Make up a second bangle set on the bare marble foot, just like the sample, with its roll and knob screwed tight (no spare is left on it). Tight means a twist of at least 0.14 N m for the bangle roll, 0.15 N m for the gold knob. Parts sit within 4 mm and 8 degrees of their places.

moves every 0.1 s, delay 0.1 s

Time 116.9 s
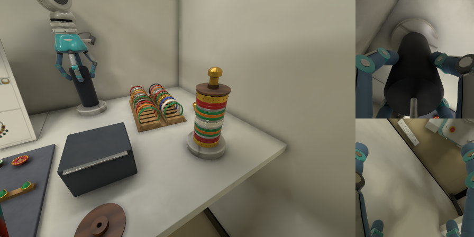C532 R593523243500600500438500578126t500427623i572500623m500572623r428500623e631476182 L414532374500600500590500543054t500533623i534500624m500466623r466500623e382455313 E534531

L501503499500521500500t500482493i474500489m500527489r526500489
L501503499500541500500t500483494m500526490r525500490
L500502499500550500500
L500502500500552500500i475500490
L500502500499552500500r524500491
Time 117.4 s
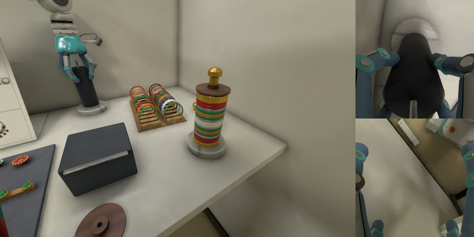C532 R593523243500600500438500578126t500427623i572500623m500572623r428500623e631476182 L414532374500600500599500485050t500531622i532500622m500467622r468500622e382455313 E534531

L500502500499552500500
L500502500500552500500
L500502500500553500500
L500502500500553500500
L501502501499552500500
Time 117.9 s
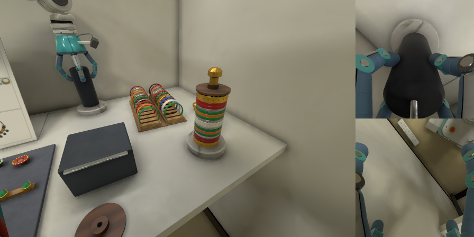C532 R593523243500600500438500578126t500427623i572500623m500572623r428500623e631476182 L414532374500600500542500409050t500531622i532500622m500467622r468500622e382455313 E534531

L501502501499552500500
L500502501500549500500
L500502501500531500500
L501502501
hold
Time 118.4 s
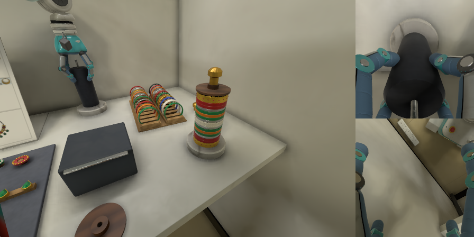C532 R593523243500600500438500578126t500427623i572500623m500572623r428500623e631476182 L414532374499600500470500405050t500531622i532500622m500467622r468500622e382456313 E534531

hold
L501501501t500491497i487500496m500513496r513500496
L501500501t500500499i499500500m500501500r501500500
L500498501t500501500i501500500m500499500r499500500
L500496501500497499500t500502500i502500500m500497500r498500500
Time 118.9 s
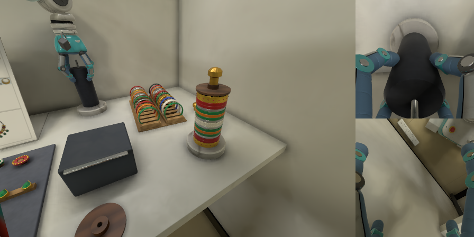C532 R593523243500600500438500578126t500427623i572500623m500572623r428500623e631476182 L414532374499600500469500405053t500533622i533500623m500466622r467500623e382456313 E534531

L500496501500479499500t500503500i503500500m500496500r497500500
L500497500500459500500t500507500i507500500m500493500r493500500e502496501
L500498499500450500500t500508500i507500500r493500500
L500497499500449500500t500505501
L499498499500449500500m500498501
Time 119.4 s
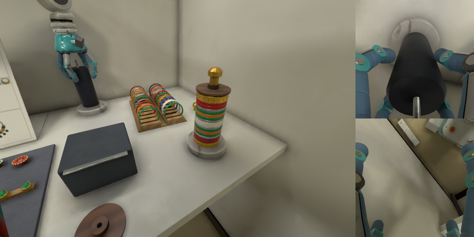C532 R593523243500600500438500578126t500427623i572500623m500572623r428500623e631476182 L414532374500600500519500402066t500540622i539500623m500460623r461500623e382455313 E534531

L500498499500449500500
L500499499500449500500
L499499499500449500500
L499499499500449500500i501500501
L499498500500448500500
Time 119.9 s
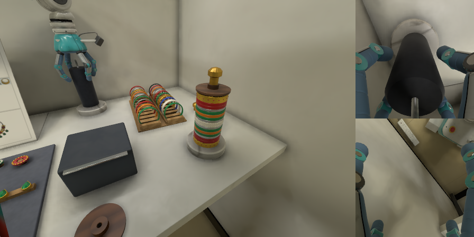C532 R593523243500600500438500578126t500427623i572500623m500572623r428500623e631476182 L414532374500600500595500470070t500542623i542500623m500458623r458500623e382455313 E534531

L500498500500449500500
L500498499500453500500
L499498499500470500500
L499498499
hold
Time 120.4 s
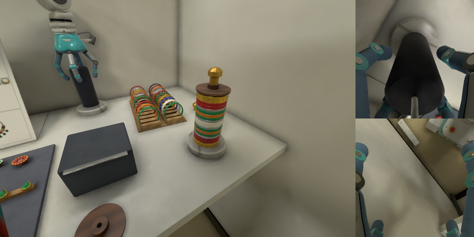C532 R593523243500600500438500578126t500427623i572500623m500572623r428500623e631476182 L414532374500600500591500542070t500542623i543500623m500458623r458500623e382455313 E534531

L500499500500500500500
hold
Lt500496500i496500500m500504500r504500501
Lt500488500i488500500m500512500r512500501
L500499500t500488500i488500500m500512500
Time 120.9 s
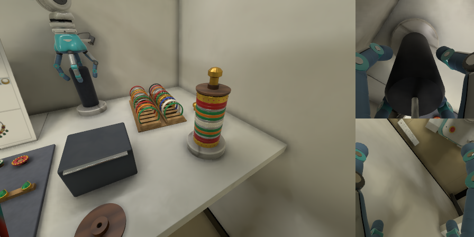C532 R593523243500600500438500578126t500427623i572500623m500572623r428500623e631476182 L414532374500600500590500543066t500540623i541500624m500460624r460500623e382455313 E534531

Lt500494500i494500500m500505500r505500500
L500498500t500494498i492500497m500510497r509500497
Lt500487495i482500494m500520493r519500493
Lt500481492i474500489m500529488r528500488
Lr527500489
hold
L500498500m500527489r526500490
L500499500
L500501500
L500503499500504500500
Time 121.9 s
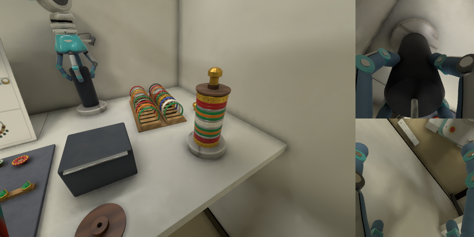C532 R593523243500600500438500578126t500427623i572500623m500572623r428500623e631476182 L414532374500600500590500543050t500531623i532500623m500467623r468500623e382455313 E534531

L500504500500521500500
L500504500500541500500
L500504500500550500500
L500504500500551500500e502499502
L500503500500551500500
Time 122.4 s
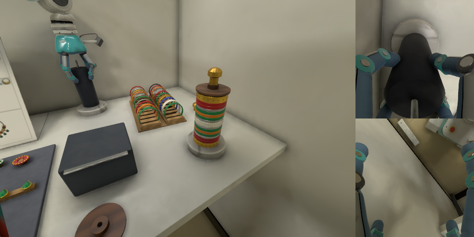C532 R593523243500600500438500578126t500427623i572500623m500572623r428500623e631476182 L414532374500600500597500476050t500531622i532500622m500467623r468500623e382455313 E534531

L500503501500552500500
L500503500500552500500
L500503500500552500500t500483494i477499491m499527489r526499490
L500504501500552500500
L500504501500552500500
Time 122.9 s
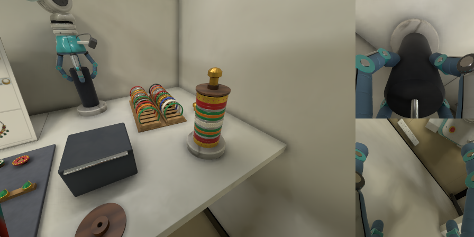C532 R593523243500600500438500578126t500427623i572500623m500572623r428500623e631476182 L414533374500600500535500406050t500531622i532500622m500468623r468500623e382455313 E534531

L500503501500552500500
L500503501500548500500
L500504501500530500500
L500503501500511500500i476499491m499526489r526499490
Li476499491m499526489r526499490
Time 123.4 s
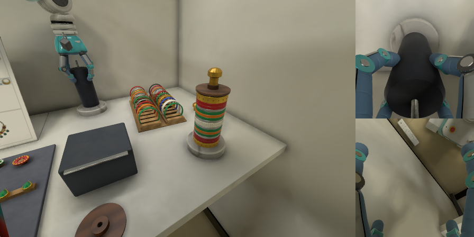C532 R593523243500600500438500578126t500427623i572500623m500572623r428500623e631476182 L414533374500600500471500404050t500532622i532500622m500468623r468500623e382456313 E534531

Li476499491m499526489r526499490
Lt500487496i482499494m499520493r520499493
L500502501t500495499i494500499m500507499r507500499
L500501501t500501500i501500500m500499500r499500500
L500499501t500502500i502500500m500498500r498500500
L501498501500497500500t500503500i503500500m500497500r497500500
L501497501500479500500t500503500i503500500m500496500r496500500
L500497500500460500500t500507500i507500500m500493500r493500500
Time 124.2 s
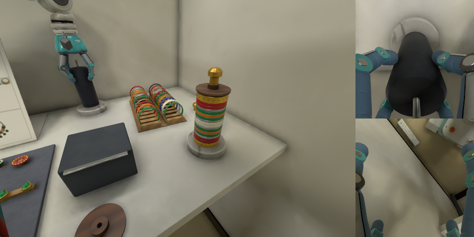C532 R593523243500600500438500578126t500427623i572500623m500572623r428500623e631476182 L414532374499600500484500401058t500536623i535500623m500464623r464500623e382456313 E534531

L499498499500451499500t500508500
L499499499500449499500t500505500m500495500
L499499499500449500500t500501500i503500500
L499498499500449500500
L499498499500449500500e501497500
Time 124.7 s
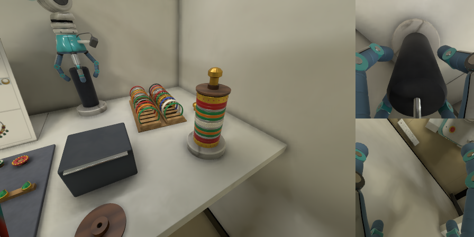C532 R593523243500600500438500578126t500427623i572500623m500572623r428500623e631476182 L414532374500600500571500430071t500543623i542500623m500458623r458500623e382456313 E534531

L499499499500449500500
L500498500500449500500
L500498499500449500500
L500498499500449500500
L499498500500453500500
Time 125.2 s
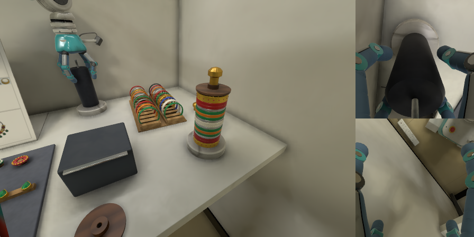C532 R593523243500600500438500578126t500427623i572500623m500572623r428500623e631476182 L414532374500600500598500519071t500542623i542500623m500458623r458500623e382455313 E534531

L499499500500471500500
L499499500500490500500
hold
L500498499
Lt500496500i496500500m500504500r504500500
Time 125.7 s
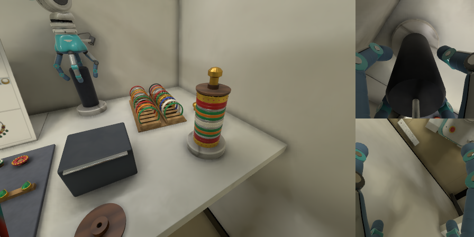C532 R593523243500600500438500578126t500427623i572500623m500572623r428500623e631476182 L414532374500600500590500543071t500542623i542500623m500458623r458500623e382455313 E534531

Lt500488500i488500500m500512500r512500500
L499499499t500488500
hold
Lt500497499i494500499m500507498r507500498
Lt500490496i484500495m500517494r518500494
